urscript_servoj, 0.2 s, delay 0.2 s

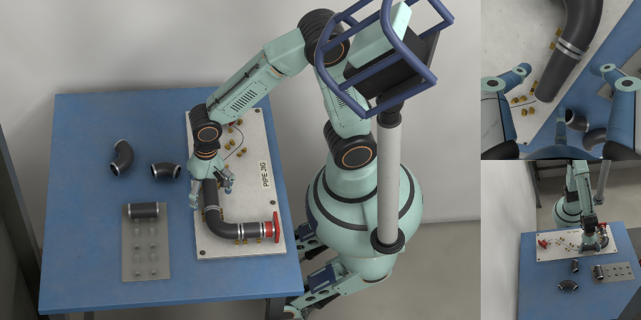R joints -6 2 124 1 43 6, 345 45 914, 0 3 -100, 100 -3 0, 102, tips 0 -59 147, 51 29 146, -51 29 146. Torso joints 187. Camera 437 1238 2453, -10 -64 -76, -99 11 4
servoj([-0.1022, 0.0340, 2.1631, 0.0218, 0.7551, 0.1108])
rq_move(72)
set_thumb([0.000, -0.059, 0.147])
set_index([0.051, 0.029, 0.146])
set_middle([-0.051, 0.029, 0.146])
set_torso([0.187])

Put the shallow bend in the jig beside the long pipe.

servoj([-0.0582, 0.0158, 2.0970, 0.0315, 0.8407, 0.0133])
rq_move(71)
set_thumb([0.000, -0.060, 0.147])
set_middle([-0.052, 0.030, 0.146])
